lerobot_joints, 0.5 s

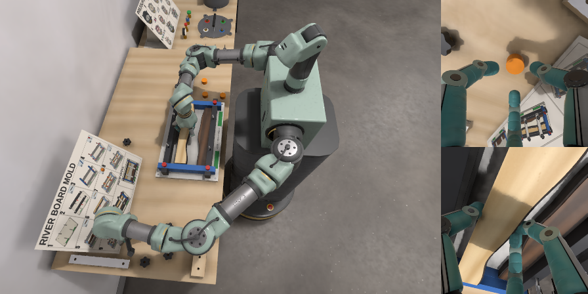R joints 76 15 -80 107 -144 124 48, 425 -6 63, 0 0 -100, -100 1 0, 30, tips 0 -50 146, 0 7 145, -9 7 141. L joints 82 50 -81 61 -131 108 35, 581 457 63, 1 0 -100, 52 86 0, 47, tips 0 32 147, 27 -16 147, -27 -16 147. Torso joints 376. Base. Camera 228 521 1002, 4 -43 -90, -100 -7 -1
{"right_j1.pos": 76.4, "right_j2.pos": 15.1, "right_j3.pos": -80.4, "right_j4.pos": 107.4, "right_j5.pos": -143.9, "right_j6.pos": 123.5, "right_j7.pos": 47.8, "right_grip.pos": 21, "right_thumb_x.pos": 0.0, "right_thumb_y.pos": -50.0, "right_thumb_z.pos": 146.0, "right_index_x.pos": 0.4, "right_index_y.pos": 6.5, "right_index_z.pos": 144.9, "right_middle_x.pos": -9.3, "right_middle_y.pos": 7.2, "right_middle_z.pos": 141.4, "left_j1.pos": 81.5, "left_j2.pos": 50.0, "left_j3.pos": -80.7, "left_j4.pos": 60.8, "left_j5.pos": -130.8, "left_j6.pos": 108.3, "left_j7.pos": 34.5, "left_grip.pos": 33, "left_thumb_x.pos": 0.0, "left_thumb_y.pos": 31.6, "left_thumb_z.pos": 146.6, "left_index_x.pos": 27.5, "left_index_y.pos": -16.0, "left_index_z.pos": 146.8, "left_middle_x.pos": -27.3, "left_middle_y.pos": -15.7, "left_middle_z.pos": 146.7, "t1.pos": 376.4, "forward.pos": 0.0, "left.pos": 0.0, "turn_left.pos": 0.0}

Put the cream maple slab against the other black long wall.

{"right_j1.pos": 75.0, "right_j2.pos": 15.2, "right_j3.pos": -81.1, "right_j4.pos": 106.9, "right_j5.pos": -144.9, "right_j6.pos": 122.1, "right_j7.pos": 48.0, "right_grip.pos": 10, "right_thumb_x.pos": 0.0, "right_thumb_y.pos": -11.1, "right_thumb_z.pos": 134.1, "right_index_x.pos": -16.2, "right_index_y.pos": -25.2, "right_index_z.pos": 120.6, "right_middle_x.pos": 14.4, "right_middle_y.pos": -7.8, "right_middle_z.pos": 120.7, "left_j1.pos": 81.5, "left_j2.pos": 50.0, "left_j3.pos": -80.7, "left_j4.pos": 60.9, "left_j5.pos": -130.8, "left_j6.pos": 108.3, "left_j7.pos": 34.6, "left_grip.pos": 33, "left_thumb_x.pos": 0.0, "left_thumb_y.pos": 31.1, "left_thumb_z.pos": 146.6, "left_index_x.pos": 27.0, "left_index_y.pos": -15.4, "left_index_z.pos": 146.7, "left_middle_x.pos": -26.8, "left_middle_y.pos": -15.4, "left_middle_z.pos": 146.7, "t1.pos": 376.5, "forward.pos": 0.0, "left.pos": 0.0, "turn_left.pos": 0.0}
